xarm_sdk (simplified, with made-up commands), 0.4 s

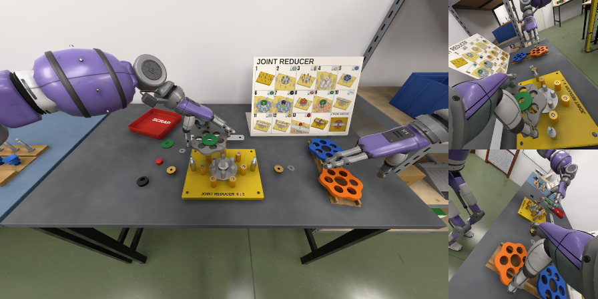R 425 -367 88, 0 -2 -100, 14 99 -2, 96, tips 15 -7 124, 27 143 98, 4 133 118, -10 35 63. L 531 62 105, -17 -5 -98, -25 97 -1, 96, tips 17 1 124, 26 -142 99, 3 -127 120, -10 -35 63. Base. Head 0 45. Camera 182 0 417, 71 0 -71, 0 -100 0
right.set_servo_cartesian([425.3, -367.2, 87.9, -178.9, 0.3, 171.9])
right.set_gripper_position(850)
right.move_thumb(14.9, -7.5, 124.5)
right.move_index(26.9, 143.3, 97.5)
right.move_middle(4.1, 133.4, 117.6)
right.move_ring(-9.9, 34.6, 63.2)
left.set_servo_cartesian([531.0, 62.1, 105.1, -179.5, -10.5, -165.7])
left.set_gripper_position(850)
left.move_thumb(16.7, 0.8, 124.5)
left.move_index(26.5, -141.7, 99.4)
left.move_middle(3.3, -127.2, 120.1)
left.move_ring(-9.8, -34.7, 63.4)
base.move(0.0, 0.0, 0.0)
head.move(0.0, 45.0)

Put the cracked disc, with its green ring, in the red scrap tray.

right.set_servo_cartesian([425.0, -367.1, 88.0, -178.9, 0.3, 171.9])
right.move_thumb(14.4, -8.1, 124.5)
right.move_index(27.0, 144.4, 96.0)
right.move_middle(4.1, 133.0, 118.0)
right.move_ring(-9.9, 35.1, 63.9)
left.set_servo_cartesian([570.0, 106.4, 106.1, -179.6, -10.6, -146.9])
left.move_thumb(15.8, -14.2, 125.8)
left.move_index(26.8, -144.2, 95.7)
left.move_middle(4.6, -110.8, 126.4)
left.move_ring(-9.8, -34.6, 63.4)
head.move(0.1, 44.9)
